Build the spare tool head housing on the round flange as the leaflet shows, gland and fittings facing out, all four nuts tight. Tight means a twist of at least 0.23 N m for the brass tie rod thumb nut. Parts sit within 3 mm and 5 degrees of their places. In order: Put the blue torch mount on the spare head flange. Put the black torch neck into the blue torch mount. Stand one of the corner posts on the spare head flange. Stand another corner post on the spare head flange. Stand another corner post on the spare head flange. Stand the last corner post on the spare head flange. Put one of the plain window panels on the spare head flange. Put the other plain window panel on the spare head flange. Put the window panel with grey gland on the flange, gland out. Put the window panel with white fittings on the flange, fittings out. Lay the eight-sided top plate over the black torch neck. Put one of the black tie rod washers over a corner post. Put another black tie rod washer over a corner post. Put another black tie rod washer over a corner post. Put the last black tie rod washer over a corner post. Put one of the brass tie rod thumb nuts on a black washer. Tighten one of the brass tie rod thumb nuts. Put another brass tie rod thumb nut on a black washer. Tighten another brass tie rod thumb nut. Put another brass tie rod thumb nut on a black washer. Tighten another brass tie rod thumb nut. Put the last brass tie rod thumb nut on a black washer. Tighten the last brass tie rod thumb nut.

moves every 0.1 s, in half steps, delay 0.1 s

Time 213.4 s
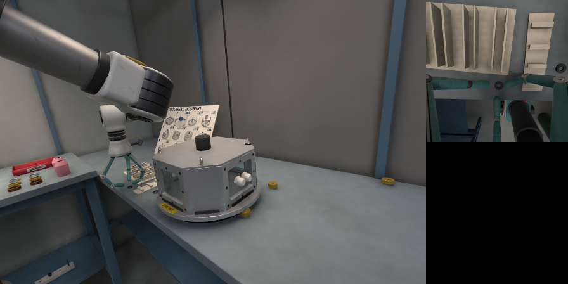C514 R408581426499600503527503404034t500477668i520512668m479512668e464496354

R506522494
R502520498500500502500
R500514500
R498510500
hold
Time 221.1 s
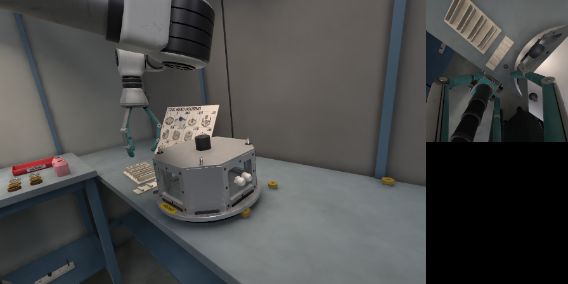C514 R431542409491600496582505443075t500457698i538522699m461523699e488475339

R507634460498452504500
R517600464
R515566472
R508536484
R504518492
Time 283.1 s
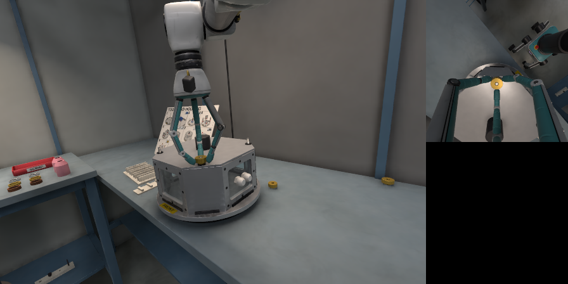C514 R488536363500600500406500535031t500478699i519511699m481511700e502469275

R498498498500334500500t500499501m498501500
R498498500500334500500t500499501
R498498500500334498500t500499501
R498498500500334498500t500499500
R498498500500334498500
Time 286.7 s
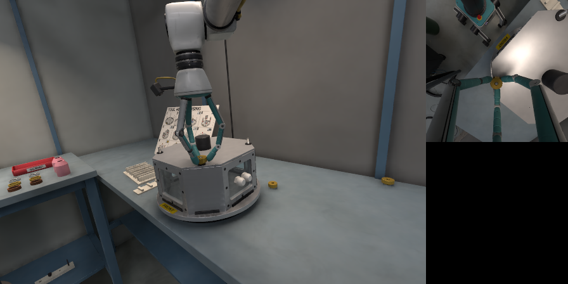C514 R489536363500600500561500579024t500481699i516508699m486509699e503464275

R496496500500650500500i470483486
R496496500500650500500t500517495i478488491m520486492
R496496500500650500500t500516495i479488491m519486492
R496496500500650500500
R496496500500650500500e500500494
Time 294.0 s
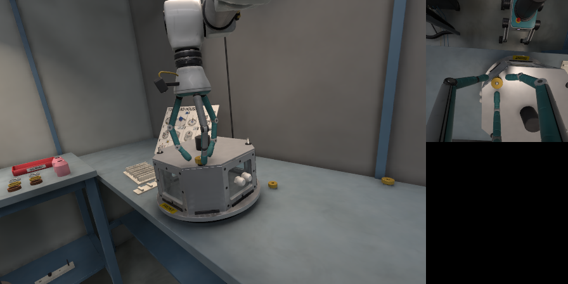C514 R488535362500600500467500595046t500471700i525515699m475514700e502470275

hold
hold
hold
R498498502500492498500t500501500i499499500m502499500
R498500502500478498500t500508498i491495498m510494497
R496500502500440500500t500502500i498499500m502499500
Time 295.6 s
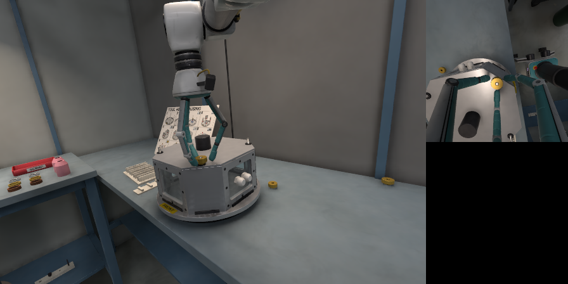C514 R488536363500600500400500495038t500475699i522513699m478513699e502469275

hold
R496498500498500500500t500503500i498499500m502499500e502490496
Rt500505500i496497500m504498500e502490498
R496496500498502500500t500505500m504498500
R496496500500506500500t500505500i496498500m504498500
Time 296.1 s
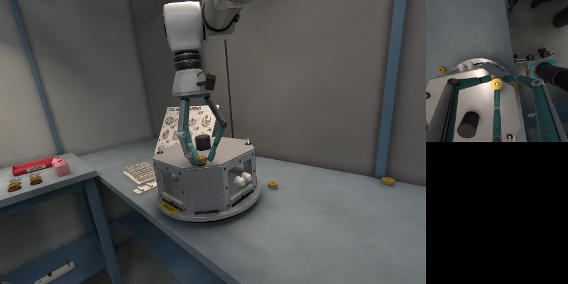C514 R488536362500600500400500495031t500478699i519511699m481511699e502468275

R496496500500512500500t500499500i496498500m504498500
R496498500500520500500t500499500i496498500m504498500
R496498500500534500500t500505499i495497499m504497499
R498498500500548500500t500516496i484491494m515491494
R498498500500558500500t500524492i473486488m526484488
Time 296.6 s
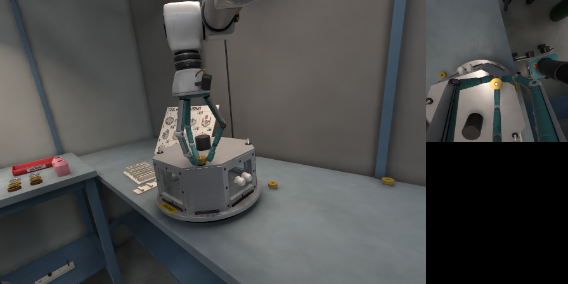C514 R488536362500600500401500510024t500480700i516508700m485510699e502468275

R496498500500562500500t500525490i469484485m529481485
R496496500500556500500t500522492i471487487m525480488
R496496500500548500500t500523491i467488485m525477486
R496496500500532500500i465490485m523475487
Ri464492485m521473487
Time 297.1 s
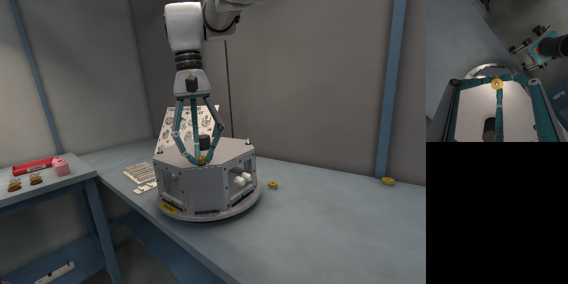C514 R488536363500600500410500544023t500482698i517504699m490514698e502469276

Ri464494486m520472487
hold
Ri464495486m520470487
Ri463496486m519469487
R496496500500504500500i462497486
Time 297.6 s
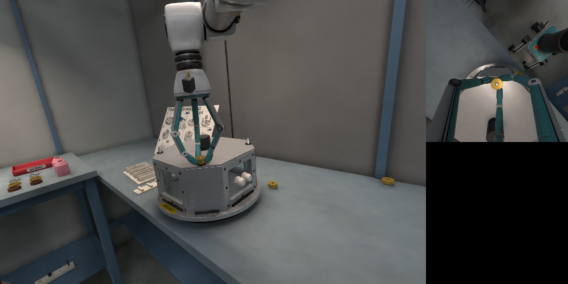C514 R488536362500600500411500546023t500482698i517504699m490514698e502469276

R496496500500514500500i462498486m518468487
R496496500500524500500
R496496500500530500500i462499485m518466486
R496496500500530500500
R496496502500522500500t501524491i461501485m517464486
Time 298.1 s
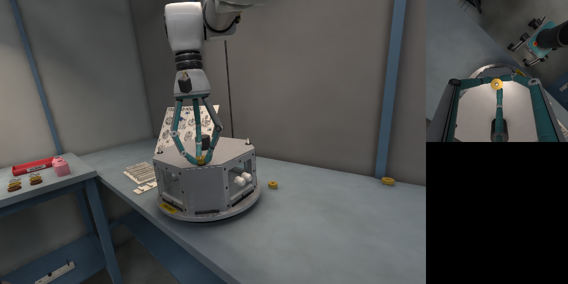C514 R488536362500600500416500555023t500481698i517504699m489514698e502469276

Rt501524491i462503486m516463486
Rt501524492i465505488
hold
hold
R500496506500516498500
R502496506500530498500
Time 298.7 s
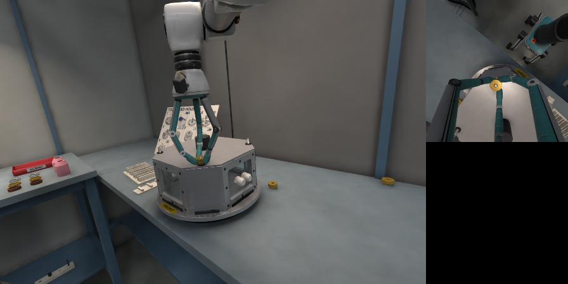C514 R488536362499600499421500561021t500482698i513503698m487515699e502470276

R502496506502538498500
R502496506502536498500
R502496506502526498500
hold
hold
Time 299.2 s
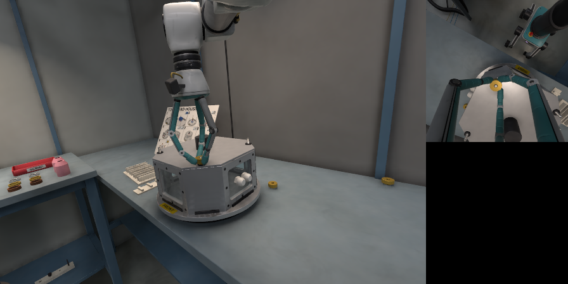C514 R488536362500600499433500575020t500483698i513501698m489517698e502470275

hold
hold
R502494508t501517494i476500491m517472489
R502492508t500506498i492501498m505491498
R502488508t500499500i500501500m499500500
R502480506t500499500i500502500m498500500
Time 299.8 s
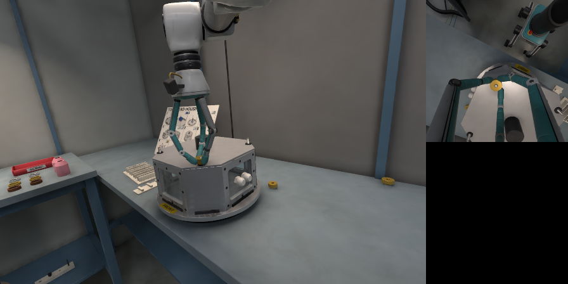C514 R488536362500600499435500576022t500482698i514499698m491517698e502470276

R500472504t500499500i499503500m496500501
R500464500500500500500t500499499i499503499m497501500
R510462488500494500500t500495500i502506499m494502500
R525464472500482500500t500493501i508509501m491499501
R545468451502454502500i507509501m492497500
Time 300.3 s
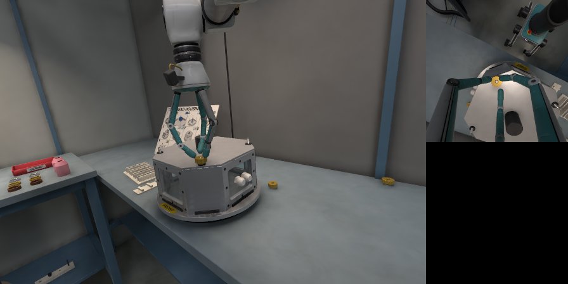C514 R489531362500600500435500576029t500478698i517504698m486519699e502468276

R559470435502426502500i504506501m494496501
R570476425502400504500t500499500
R572482421502386504500
R572488421502378504500
R572490419500376504500i500501501
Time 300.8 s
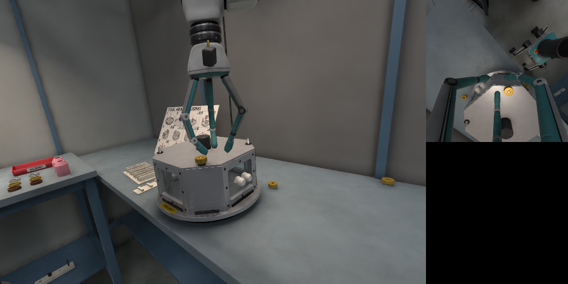C514 R500527351498600501408498538042t500473699i524513699m476515700e500464262

R570492419500374504500e479476438
R570494419498374504500i500501500
R568498419498374504500
R568500419496374504500
R566502417496374502500
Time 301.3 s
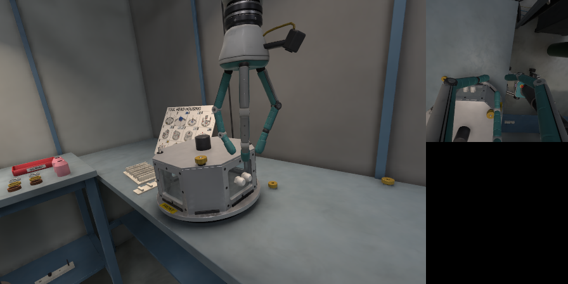C514 R515526333495600497414494450043t500473699i524514700m476515700e496460249

R566502417496374502500
R564504417496374502500
R560506417494374502500
R560508415494374500500
R558510413494376498500
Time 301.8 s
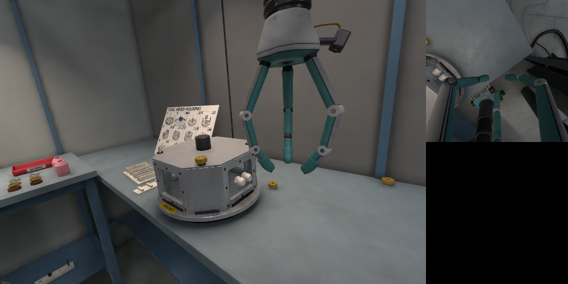C514 R527527318497600492472491404043t500473699i524514699m476515700e493458243

R556512411494382498500
R554516411494394498500
R544516423496422498500
R533514441498452498500
R519508462498476498500
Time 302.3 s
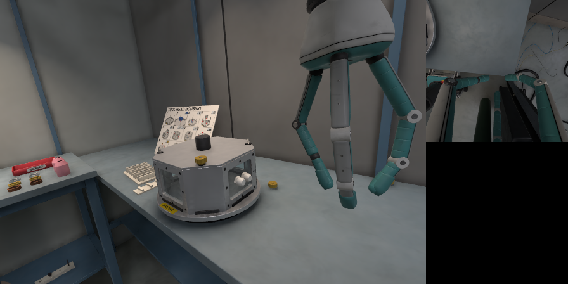C514 R539530301505599489544488411043t500473699i524514699m476515700e487455234

hold
hold
hold
R496496500
hold
hold
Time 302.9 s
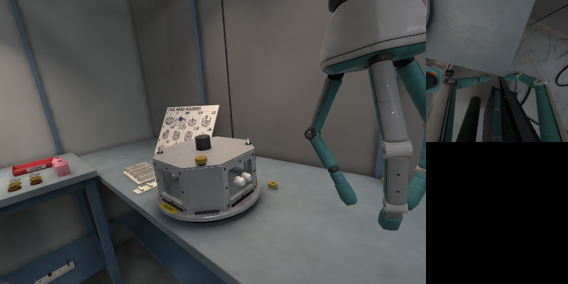C514 R541531297507599489553487416043t500473699i524514699m476515700e485454231

hold
B500498502
B500493508
B500485517
B501476527
B501468536
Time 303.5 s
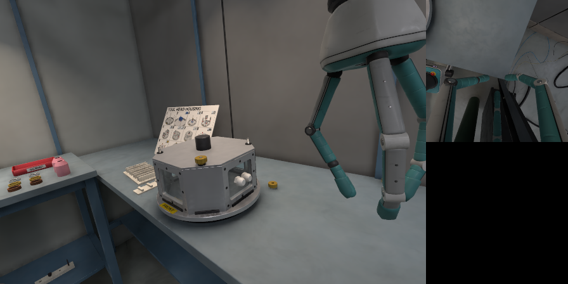C514 R544531300508599489556486418043t500473699i524514699m476515700e489454232

B502461545
B502455552
B503450558
B503446564
B504442568
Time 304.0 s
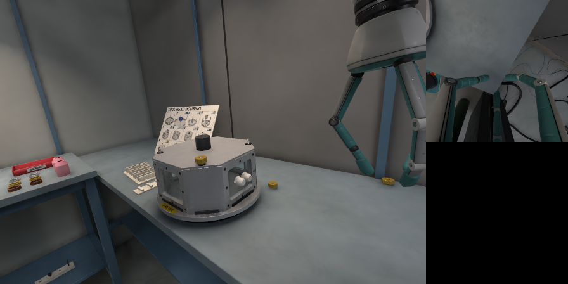C514 R563531317509599491569487429043t500473699i524514699m476515700e518454240

B504439571
B504438573
B504438574
B505438573
B505439570
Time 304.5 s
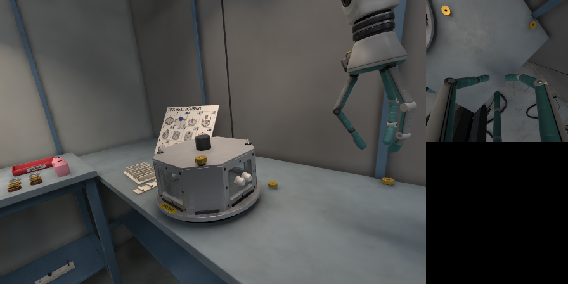C514 R583531348511599494585487450043t500473699i524514699m476515700e559454262

B504442567
B503447563
B503452557
B502457550
B501464542
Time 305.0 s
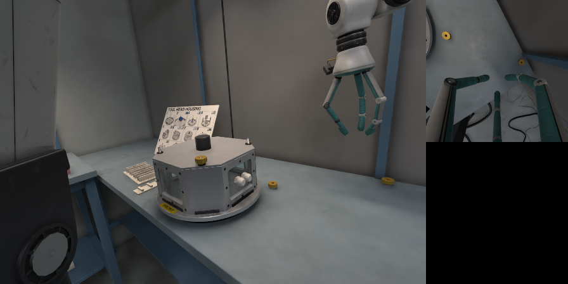C514 R593531379513599496595487470043t500473699i524514699m476515700e590454291

B501471534
B501479525
B500487515
hold
hold
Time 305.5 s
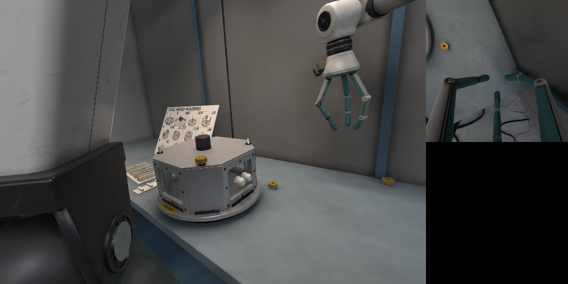C514 R595532393513599497597487480043t500473699i524514699m476515700e603454307

hold
hold
hold
hold
hold
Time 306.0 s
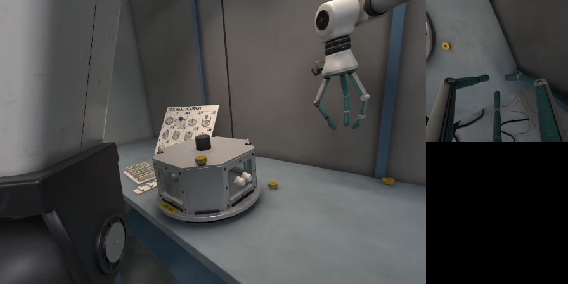C514 R594531393513599498597487480043t500473699i524514699m476515700e603454307

hold
hold
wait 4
R508510492
R518528486500496500500
R539554475500482498500
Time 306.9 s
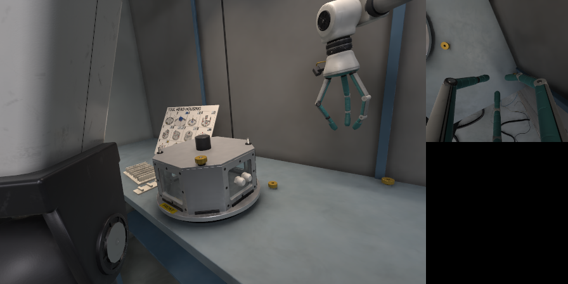C514 R595532392513599497597487480043t500473699i524514699m476515700e603454306

R555576469500462498500
R569594463500434496500
R579604464500412496500
R589608468502398496500
R595606476502394496500
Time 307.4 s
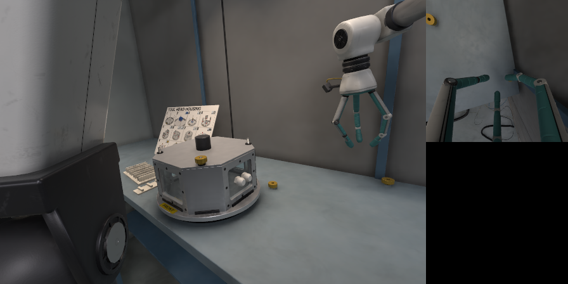C514 R605546388514599501599486508043t500473699i524514699m476514700e603453300

R594598488504400496500
R586586500504412496500
R566564505504436496500
R542544505502460496500
R522524504
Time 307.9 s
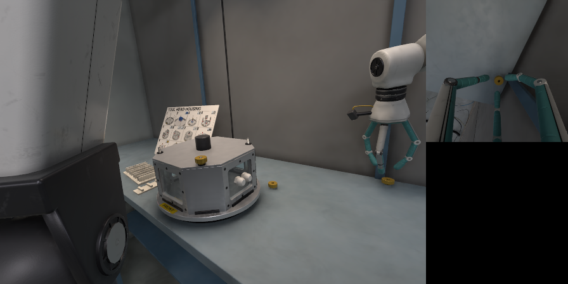C514 R623565386512599511575484564043t500473699i524514699m476514700e604453298

R510512502
hold
hold
hold
hold
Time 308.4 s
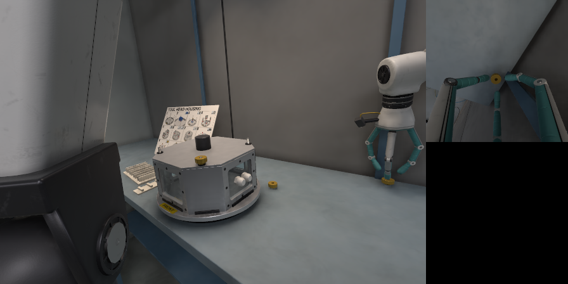C514 R626569387512598512569483570043t500473699i524514699m476514700e603455299

hold
R500512498i498499499m502498499
R500524500t500509498i488493497m513492496
R500534500500498500500t500501500i499499500m501499500
R498534500t500507499i492495498m508495498
R498526500t500497502i505503502m494503502
R498516498
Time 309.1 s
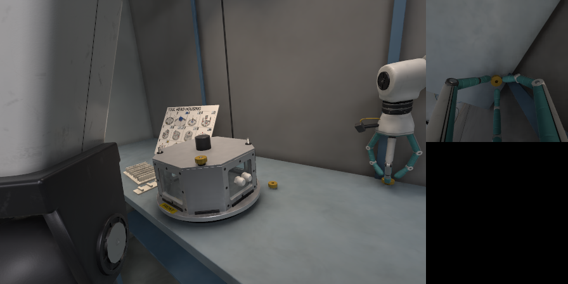C514 R626574387512598512569483570026t500479698i516509698m484509698e603457302

Rt500496501
hold
hold
hold
Rt500505500i495497500
hold
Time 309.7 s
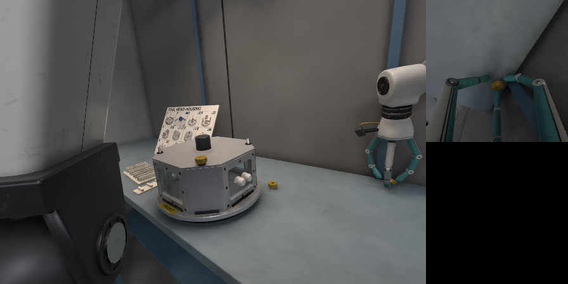C514 R627576387512598512569483570038t500475700i522513700m478513700e603458302

Rt500505500i495497500
Rt500505500i495497500
Rt500505500i495497500
Rt500505500i495497500
Rt500505500i500500499
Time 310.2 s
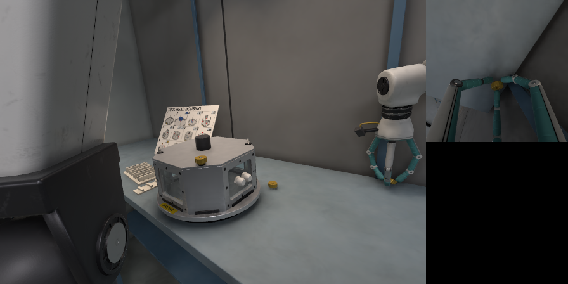C514 R627576387512598512569483570025t500484700i514508700m478513700e603458302

Rt500505500
Rt500505500i501501500
Rt500504498i492496498m507496498
Rt500511495i482490494m518489494
Rt500518492i473485488m529483489
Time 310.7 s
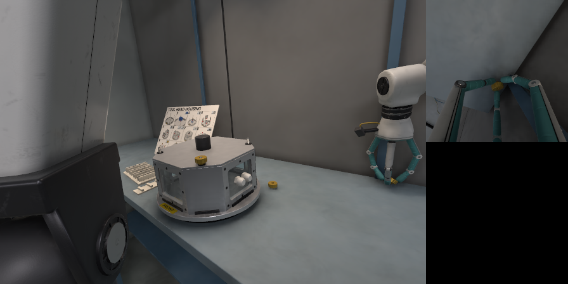C514 R627576387512598512569483570022t500490699i514508699m478513700e603458302

Rt500511496i486493495m520488493
Ri488496495m521487492
Ri488496496
hold
Rm521486492
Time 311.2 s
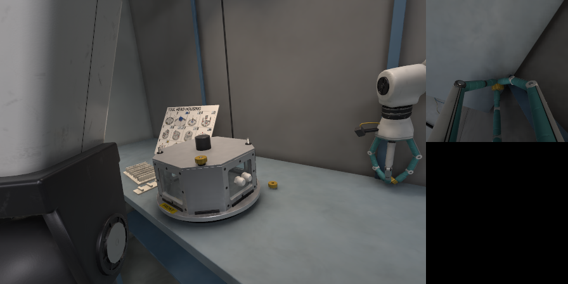C514 R627576387512598512569483570013t500493697i508504698m480512699e603458302

hold
Rt500509497i487496495
R496494498
R496486498
R488474500
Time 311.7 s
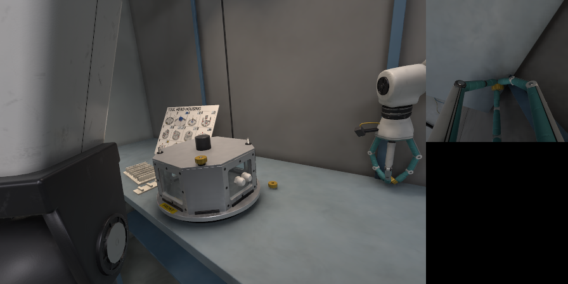C514 R627576387512598512569483570013t500493697i507504698m479511699e603458302

R474460501
R446442505500496500500t499509497i487495495m523487491
R416422508500490500500
R388404512500474500500t499512496i483494493m527485489
R370396511500458500500t499514495i481492492m530484488
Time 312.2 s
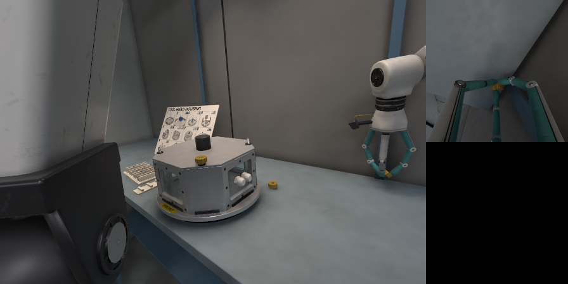C514 R618567389512598513567482572013t500493697i507505698m478510699e604454298

R360392511500444500500t499514494i480491491m531483487
R356392511500436500500t499514495m529485488
R352394511500432502500t499513495
R350396511500432502500t499513495
R348400511498432500500t498513495
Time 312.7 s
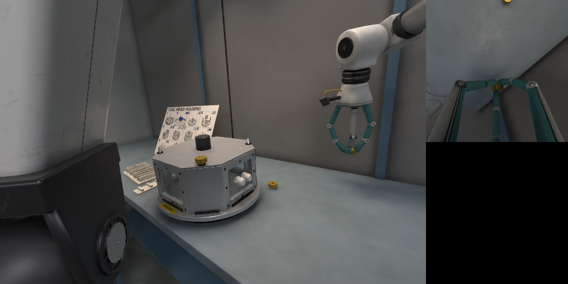C514 R594549391507598517539482590013t500494697i506505697m478510699e604450295

R348404511498432500500t498513495
R346406511500432500500t498513496i481491492m530485488
R344410511500432500500t498512495
R340414511500432502500t498512495i482491492m530485487
R338420511500432500500t498512495e486526588
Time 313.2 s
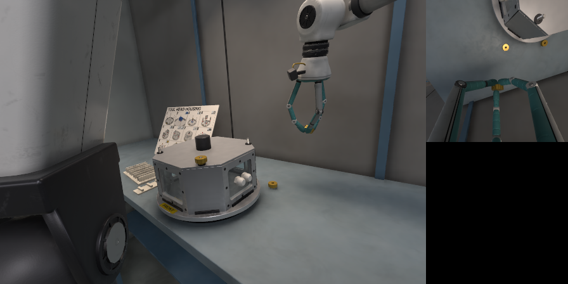C514 R564531394499598518496482598013t500494697i506505697m478511699e603452302

R338430513500440500500t498512496e478526600
R338442511500452500500t498512496i482492492m531485487e468522613
R356462507500468500500t498512496e468522601
R388486504t498512495e472518577
R428500503t498512496
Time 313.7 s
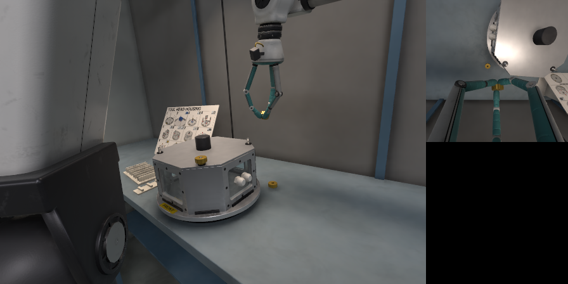C514 R533518397493598516460482590013t500494697i507505697m479511699e599458322

R460506499t498512496
R480504498t498512496
Rt498512495
Rt498512495i482493492
R496498498t498512495
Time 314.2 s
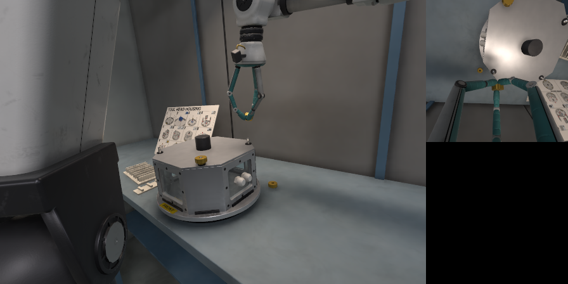C514 R524519398492598516457482588013t500494697i507505697m479511699e596460329

Rt498512496
Rt498511496
Rt498511496m531485486
Rt498512496i482493493
Rt498512496
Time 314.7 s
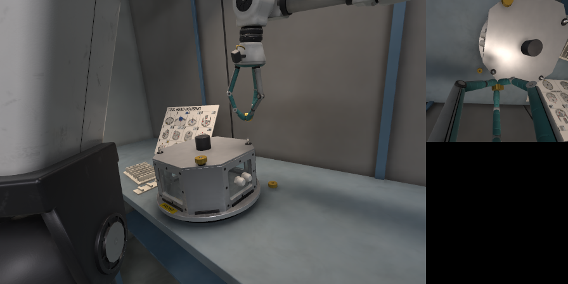C514 R524519398492598516457482588013t500494697i507505697m479511699e596460329

Rt498511496
Rt498511496
Rt498511496i481494493
Rt498511496
R498506496506500496500t498511496
R498520490516500490500t498511496m532484486
R500540484530500481500t498511496
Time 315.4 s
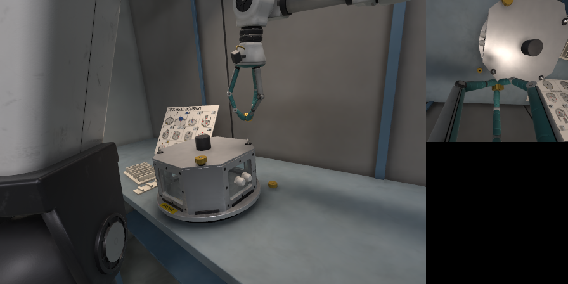C514 R524519398493598517457481588013t500494697i507505698m479511699e596460329

R502558478547500473500t498511496
R500566478551500473500t498511496
R498562482540500479500t498511496
R496550488524500488500t498511496
R496536494t498511496
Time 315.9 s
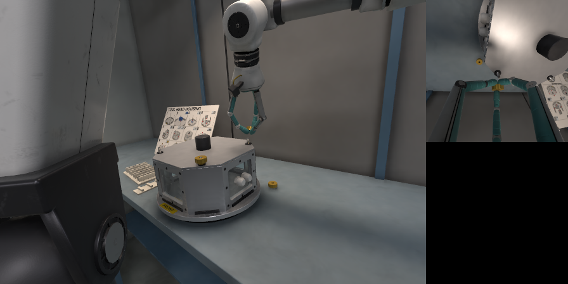C514 R525530396508590543453466581013t500494697i507505698m479511699e598461324

R496522496t498511496i481494493m532484485
R498510498t498511496
Rt498511496i483494494m533485485
Rt498511495
R500506500t498511496i485493495m534486485
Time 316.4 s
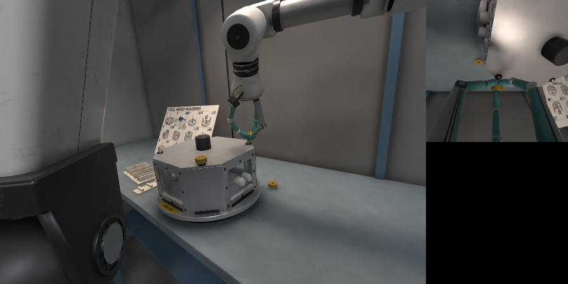C514 R525533396508589546452463580013t500494697i505506696m478510699e598463323

Rt498511496m534487485
Rt498511496
R500496500t498511496
R500480500t498511496
R500460500t498511496
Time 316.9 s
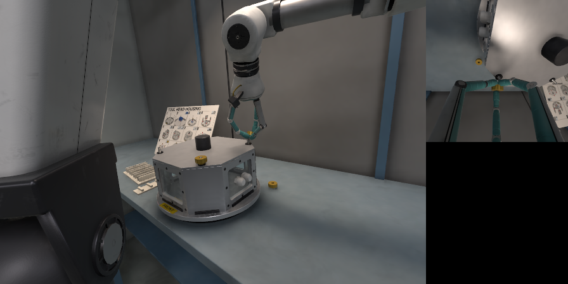C514 R525533396508589545452463580013t500495697i505506697m478511699e598463323

R498442500t498511496i483493494
R496438498t498511496i481494493
R496444496t498510496m531483485
R496456498t498510496i481495493
R496472498t498510496
